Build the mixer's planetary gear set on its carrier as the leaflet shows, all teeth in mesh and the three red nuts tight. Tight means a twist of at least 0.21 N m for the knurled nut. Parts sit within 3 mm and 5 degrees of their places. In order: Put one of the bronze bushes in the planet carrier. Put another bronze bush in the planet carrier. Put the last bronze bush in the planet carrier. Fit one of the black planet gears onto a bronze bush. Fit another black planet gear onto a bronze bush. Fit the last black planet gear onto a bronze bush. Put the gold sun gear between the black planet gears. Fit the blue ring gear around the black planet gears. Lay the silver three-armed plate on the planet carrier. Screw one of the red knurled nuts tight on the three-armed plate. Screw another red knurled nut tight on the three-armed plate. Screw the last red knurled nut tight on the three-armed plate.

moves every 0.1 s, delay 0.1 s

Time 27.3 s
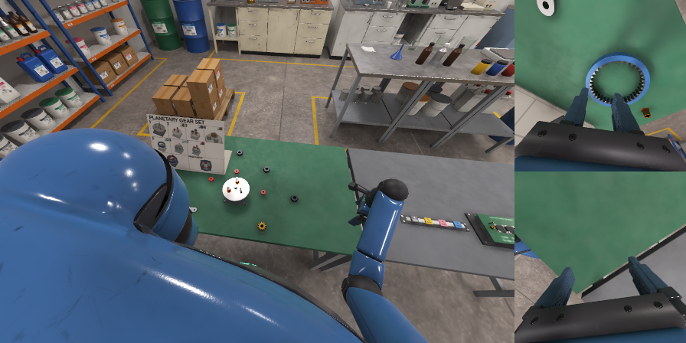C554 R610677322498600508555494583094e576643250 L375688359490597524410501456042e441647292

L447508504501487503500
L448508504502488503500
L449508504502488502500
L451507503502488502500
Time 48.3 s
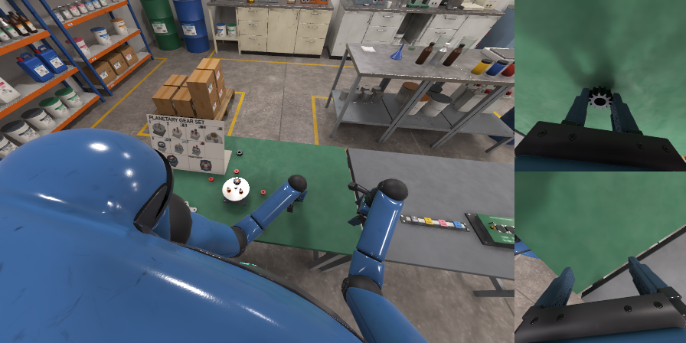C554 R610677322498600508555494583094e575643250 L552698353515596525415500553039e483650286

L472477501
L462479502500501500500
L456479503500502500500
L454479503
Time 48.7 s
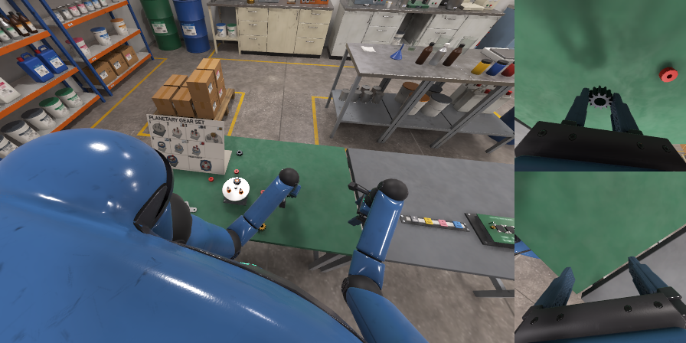C554 R610677322498600508555494583094e575643250 L541688353516596525416500554039e477651283

L454479502500501501500
L454479502500502501500
L453479502
L453480502500501500500
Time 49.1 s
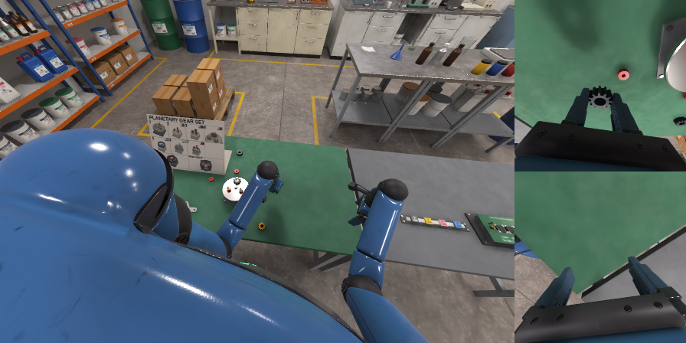C554 R610677322498600508555494583094e576643250 L521678354517596524417500557039e470653278

L452484503500502501500
L451487503500502501500
L450492502
L449497503500501501500
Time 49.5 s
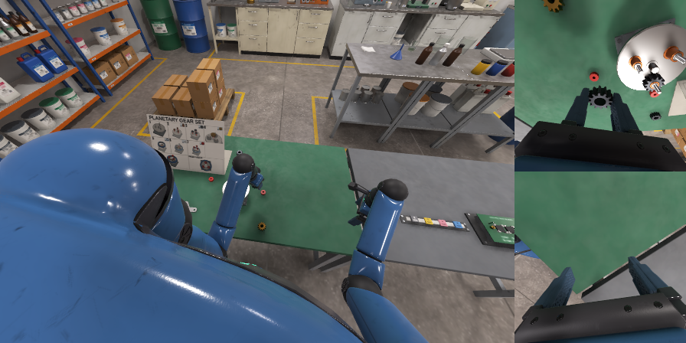C554 R610677322498600508555494583094e576643250 L500671355518596524419500559039e466653275

L450502503500502501500
L452506502
L460508502500501500500
L471508502
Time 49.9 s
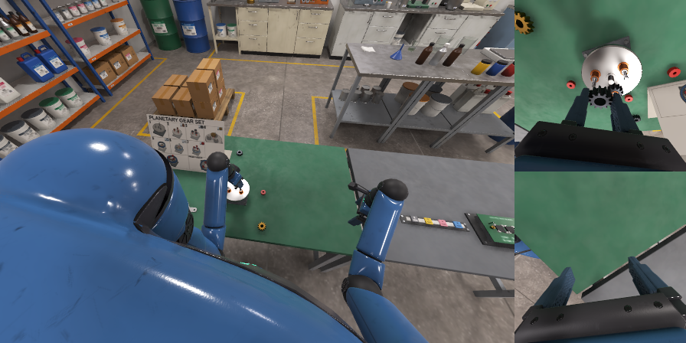C554 R610677322498600508555494583094e576643250 L478671356518596523420500561039e465653272

L482506501500501501500
L490504501
L495502501
hold
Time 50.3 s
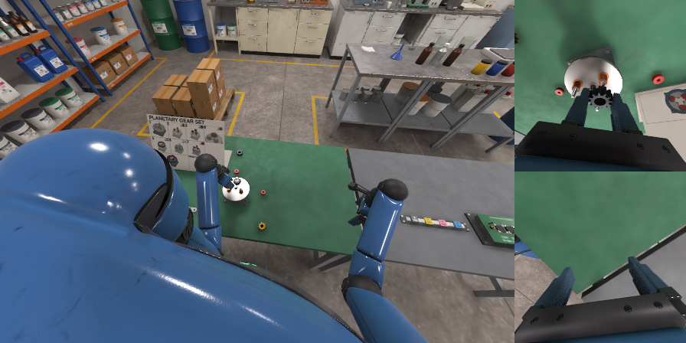C554 R610677322498600508555494583094e576643250 L469674357518596523421500562039e465653272

L500499500
hold
L500500499
L499505499502499499500
L498511499503499497500
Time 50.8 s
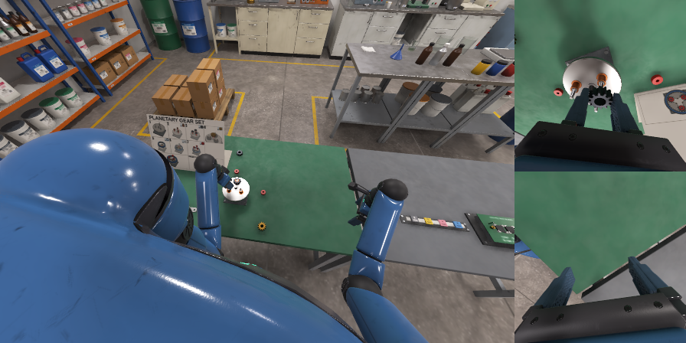C554 R610677322498600508555494583094e576643250 L469674357518596523421500561039e465653272

L499514498503500497500
L499514498504500497500
L500510499
L500505500
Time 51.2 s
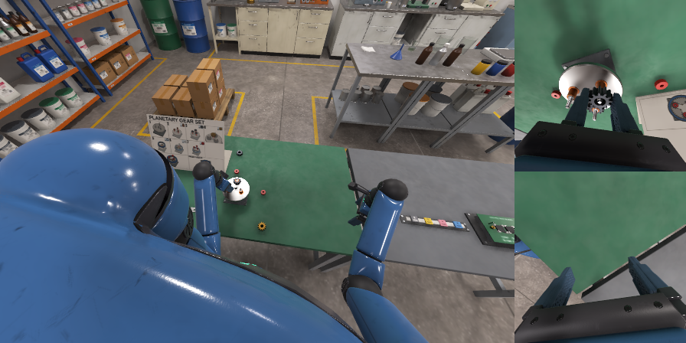C554 R610677322498600508555494583094e576643250 L468681356522593528421500561039e465653266

L501502501
L502501502
L501501502497500502500
L500502500495500504500
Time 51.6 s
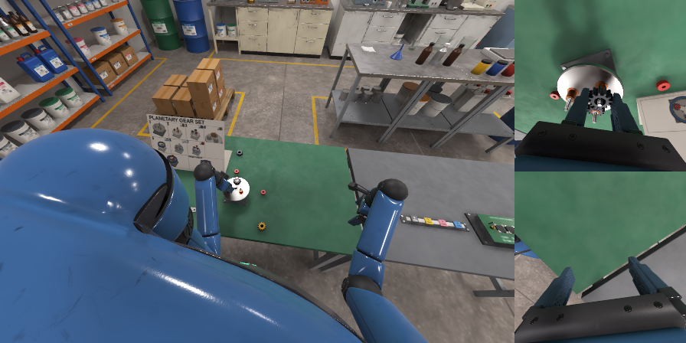C554 R610677322498600508555494583094e576643250 L469682357522594528421500561039e465653265

L500501500496500503500
hold
hold
hold
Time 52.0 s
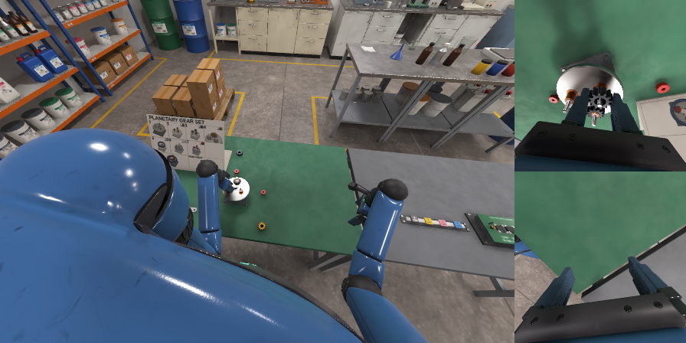C554 R610677322498600508555494583094e576643250 L469682357518596523421501561039e465653268

L500503499
L500508499
L499509500
L499508500500500500515
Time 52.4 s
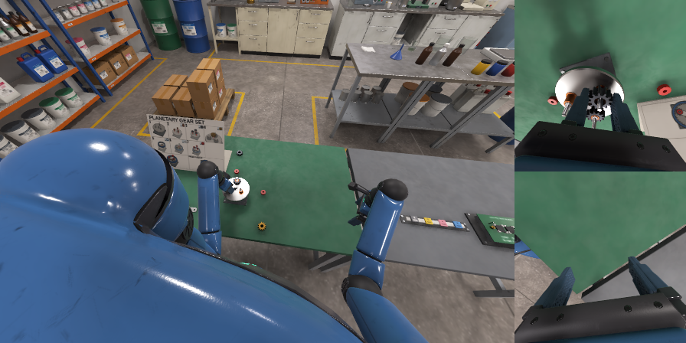C554 R610677322498600508555494583094e576643250 L469685357518596523421501561039e465653268

L500505499500500500505
hold
hold
L500498500
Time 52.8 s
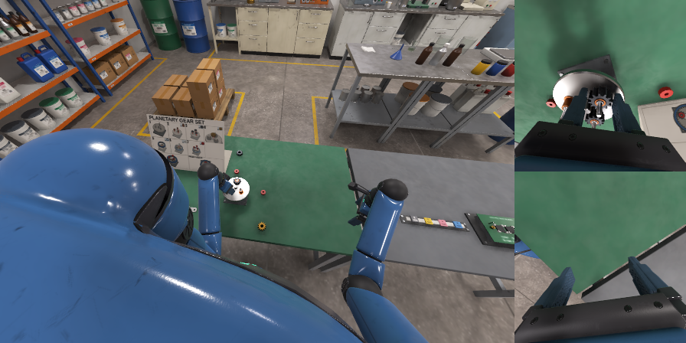C554 R610677322498600508555494583094e576643250 L469686357518596523421501561044e465653267

L500490501
L500480503500498501516
L501473510501492501500
L503471518501484501500
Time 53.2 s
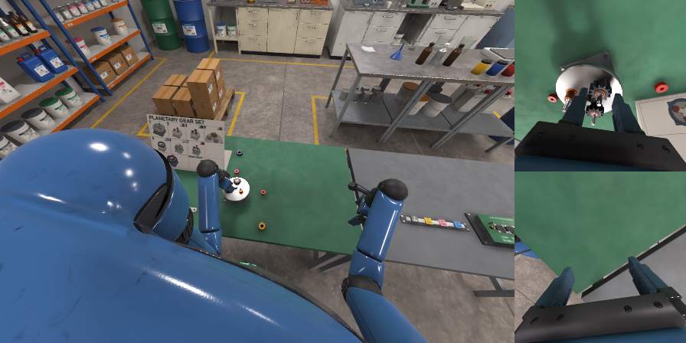C554 R610677322498600508555494583094e576643250 L469679359516596525418499557044e465653270

L504476525502478500500
L505484530503475500500
L505497532504473500500
L505508532505474500500
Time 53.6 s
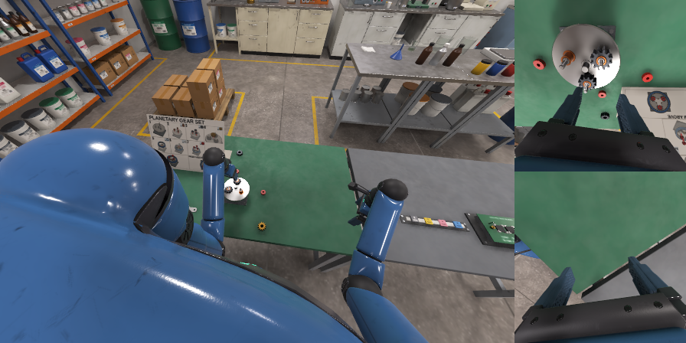C554 R610677322498600508555494583094e576643250 L471672369507595532404498528060e465653279

L503513526505478500500
L502512519504484499500
L501508509503491499500
hold
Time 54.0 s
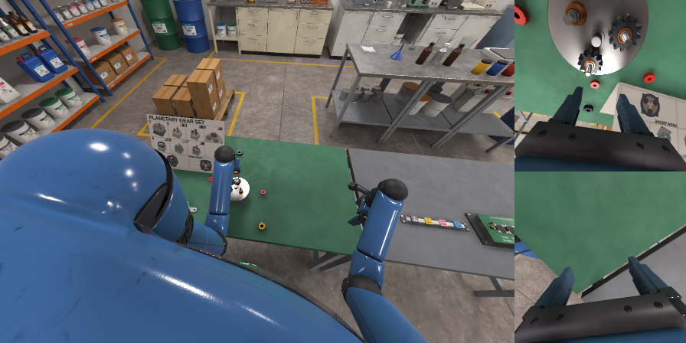C554 R610677322498600508555494583094e576643250 L472677380497593538400498499060e466652283

L500500500
hold
R500499500 L500499500
R500495500e500495500 L500495499e500495500
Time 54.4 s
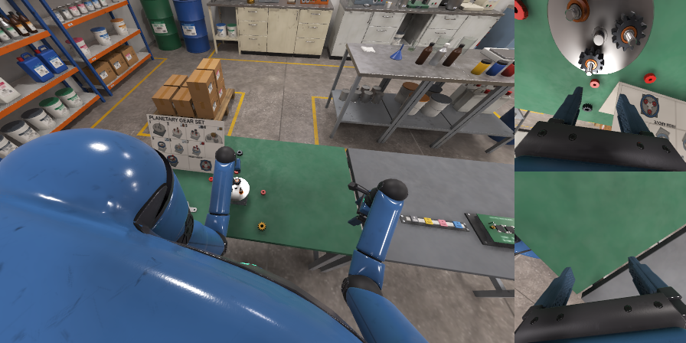C554 R610677322498600508555494583094e576643250 L472677380497592538400498497060e466652283

R500487500e500487500 L500488499e500487500
R500482500e500482500 L500482500e500482500
R500483499e500483500 L500483500e500483500
R500490499e500489500 L500490499e500489500
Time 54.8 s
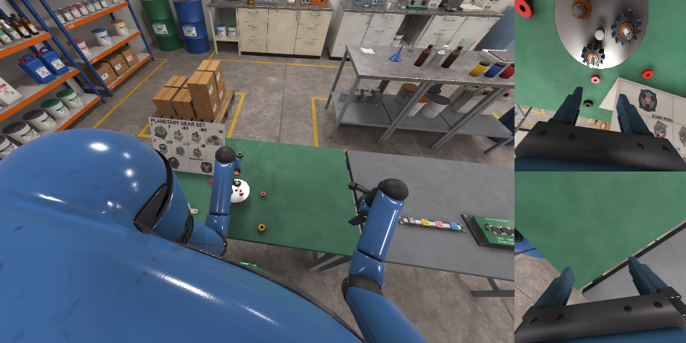C554 R610676322498600508555494583094e576644250 L472677380497592539400498497060e466653283

R500497500
hold
L500499501
hold
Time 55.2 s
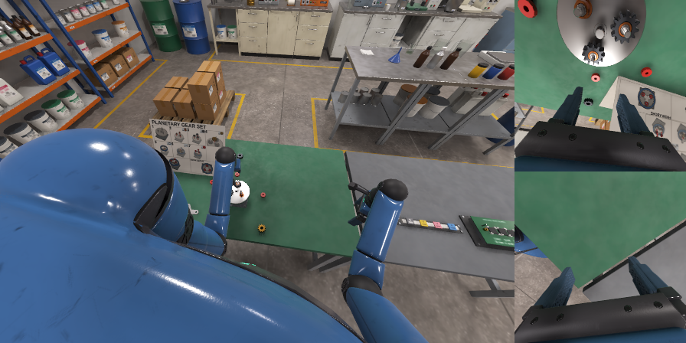C554 R610677322498600508555494583094e576643250 L472677380497592538400498498060e466652283

hold
L501504509500499500500
L503510520500498500500
L506516533501496500500
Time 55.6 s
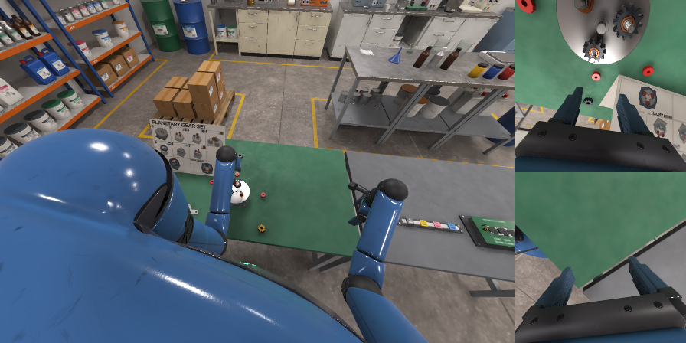C554 R610677322498600508555494583094e576643250 L472678383496592539400498497060e466652285

L508520543502495500500
L507522547502494500500
L506522547502494499500
L505522547502494499500
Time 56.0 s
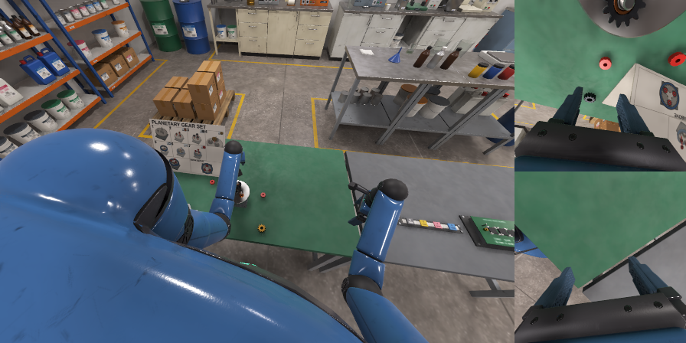C554 R610677322498600508555494583094e576643250 L475688401493592540401498488060e468649297

L503522547502494499500
L501521546502494499500
L500520544502495500500
L500516535502496500500
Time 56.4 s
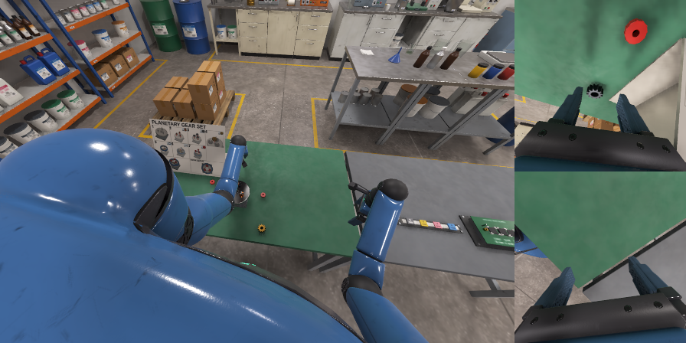C554 R610677322498600508555494583094e576643250 L476698422491591541402499480060e471640316

L499511524502497499500
L499506512
L499501504501499500500
hold
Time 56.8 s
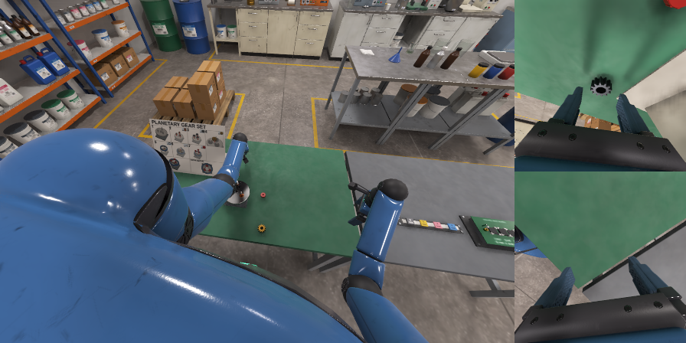C554 R610677322498600508555494583094e576643250 L476702431490590542403500476060e472632328

L500499499
hold
L500501500
L500507501
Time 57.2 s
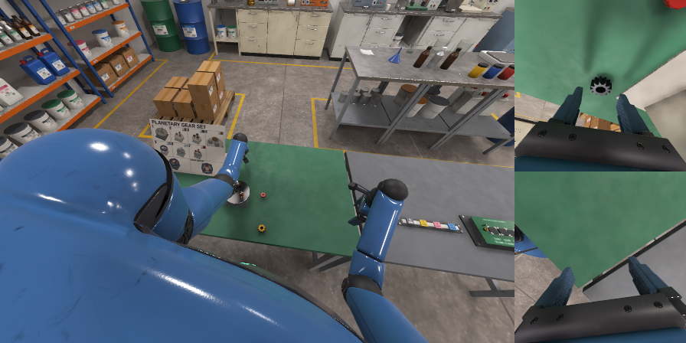C554 R610677322498600508555494583094e576643250 L476702431489590543403500476060e472632328

L500513503500501500500
L499514503
L499513502
L500509500
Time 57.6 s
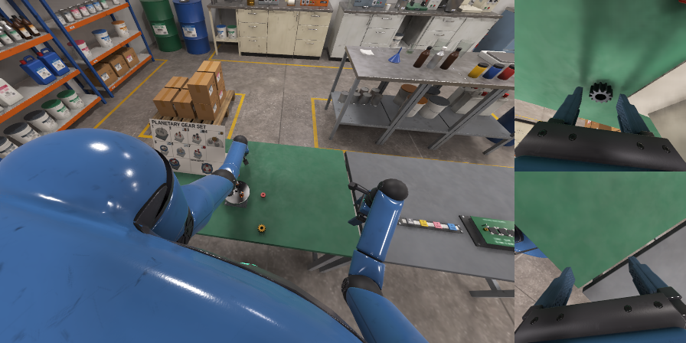C554 R610677322498600508555494583094e576643250 L476707432490590542403500477060e473629331

hold
hold
L500499499500500500474
hold
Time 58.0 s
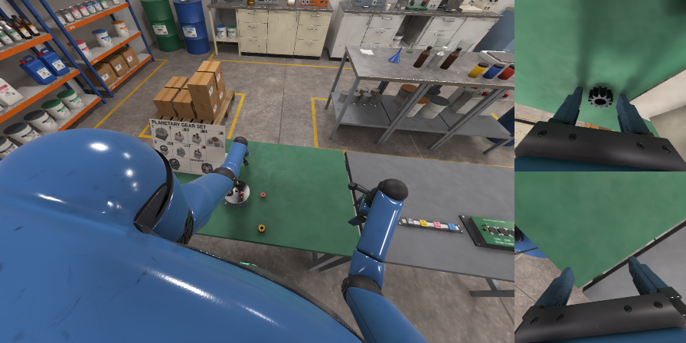C554 R610677322498600508555494583094e576643250 L476709432490590542403500477060e473628333

L500500500
hold
hold
hold
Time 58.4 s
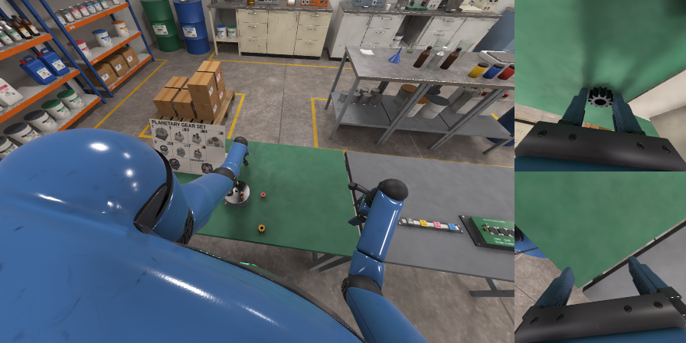C554 R610677322498600508555494583094e576643250 L476709432490590542403500477039e473628333

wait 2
L500498500
L500490500
L500480499
L500475491
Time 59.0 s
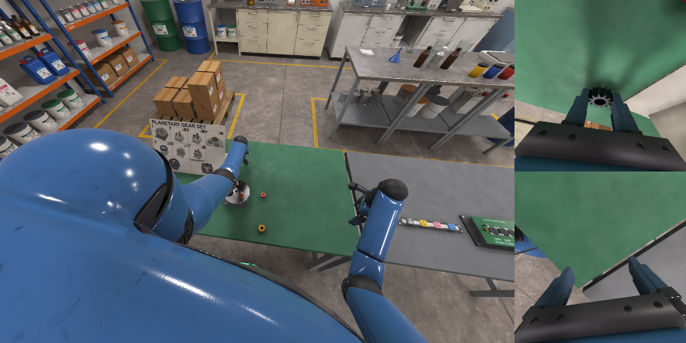C554 R610677322498600508555494583094e576643250 L476706432490590542403500477039e473629332

L501473482500499500500
L503475470500498500500
L504476460500498500500
L505477453500498500500
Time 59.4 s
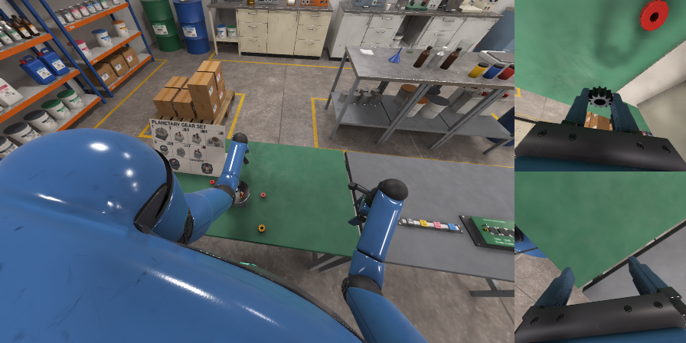C554 R610677322498600508555494583094e576643250 L477695422489590542403500475039e472638320

L505477452500497500500
L505477453499497500500
L505477453499497500500
L504479452500497500500
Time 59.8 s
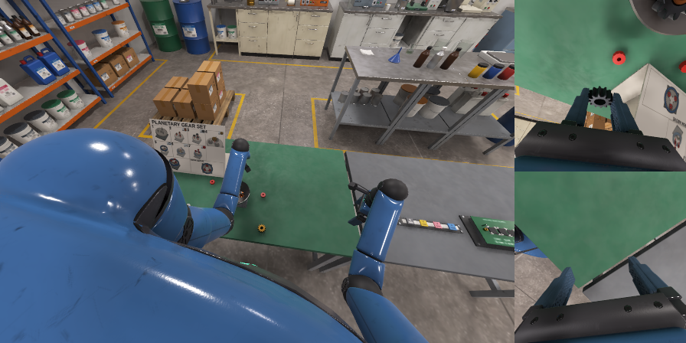C554 R610677322498600508555494583094e576643250 L479684401488590542404500471039e471647302

L505481450500497500500
L505486449499497500500
L505492448499497500500
L505499448500497500500
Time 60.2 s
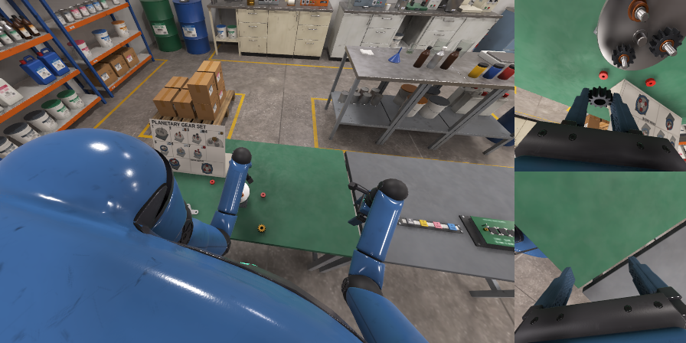C554 R610677322498600508555494583094e576643250 L481677380486590541405500467039e469652285

L505505449500497501500
L504508456499497500500
L503509467
L502508479500499500500
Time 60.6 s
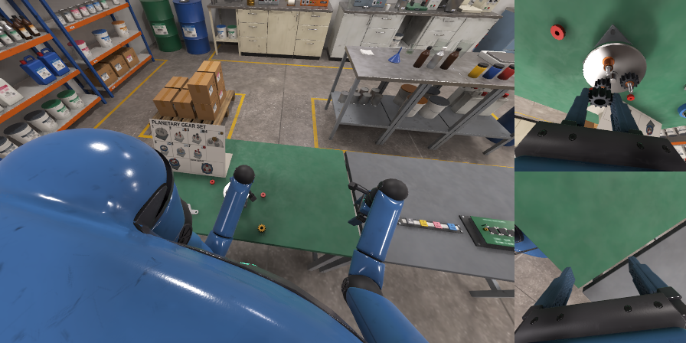C554 R610677322498600508555494583094e576643250 L483679359484590541407500463039e464653268

L501505488
L501502495
hold
hold
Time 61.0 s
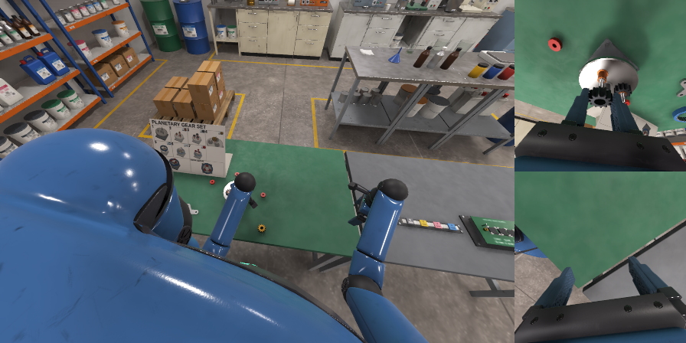C554 R610677322498600508555494583094e576643250 L484681355484590541407500463039e461653262

hold
L500506499502500501500
L501513498503499502500
L501516498504499502500
L500514498504500501500
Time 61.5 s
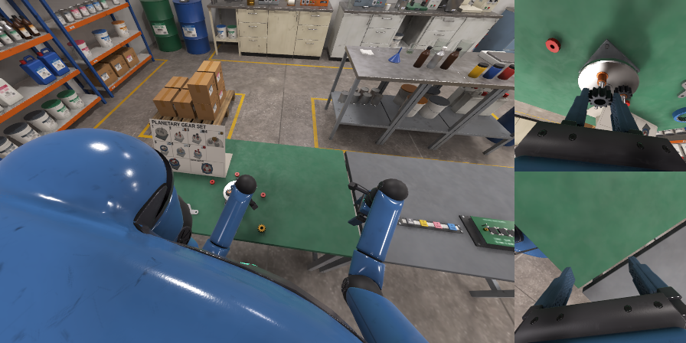C554 R610677322498600508555494583094e576643250 L484684354482589543407499462039e460653260

L500510498
L500506499501500500500
L499502502
L499501503
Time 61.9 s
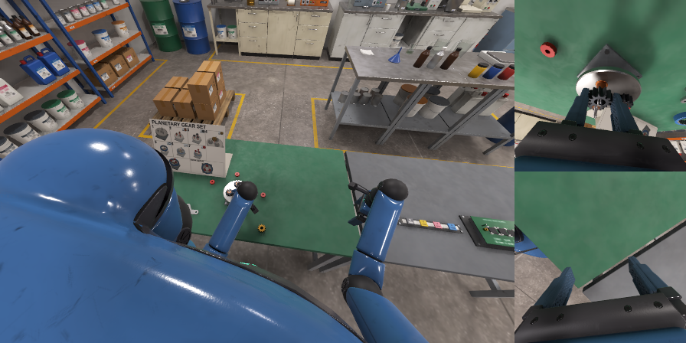C554 R610677322498600508555494583094e576643250 L484689354481587546407500462039e458652258

L499502502496500499500
L500502500494500498500
L500501500496500498500
hold
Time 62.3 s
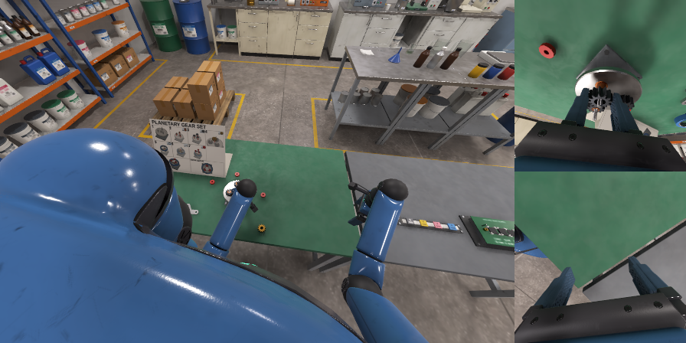C554 R610677322498600508555494583094e576643250 L484690355483589542407500462039e460652260

hold
L500503499500500500500
L500507499
L500509500
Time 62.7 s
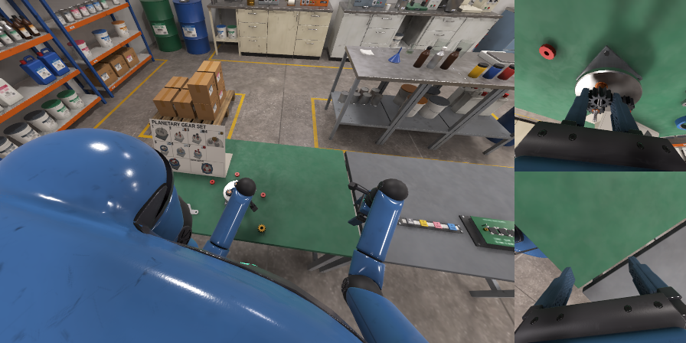C554 R610677322498600508555494583094e576643250 L484690355483590541407500462039e460652260

L500508500500500500514
L500505500500500500505
hold
L500501499
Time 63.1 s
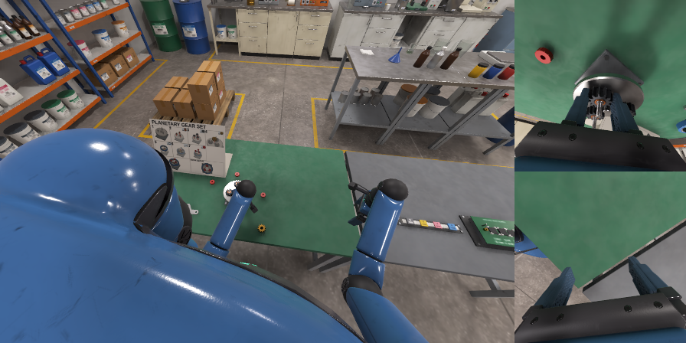C554 R610677322498600508555494583094e576643250 L484693355483590541407500462039e460652259

hold
hold
L500498500
L500492500
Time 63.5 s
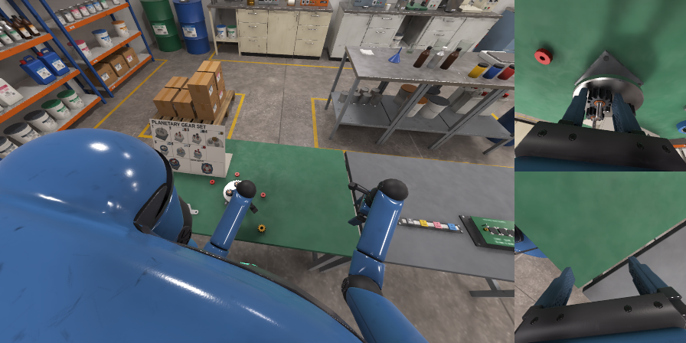C554 R610677322498600508555494583094e576643250 L484694355483590540407500462044e460652259

L501486499500501500516
L503483496499504500500
L505483492497507500500
L508486485496513501500
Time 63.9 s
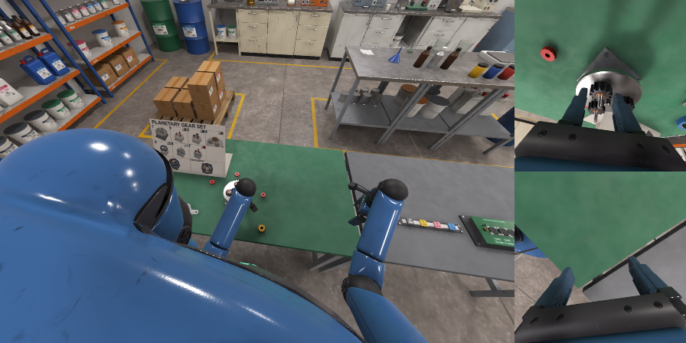C554 R610677322498600508555494583094e576643250 L484689354484590540406499465051e460652260

L512490479495518502500
L511493481495517501500
L508496485496513501500
L504498492498507500500
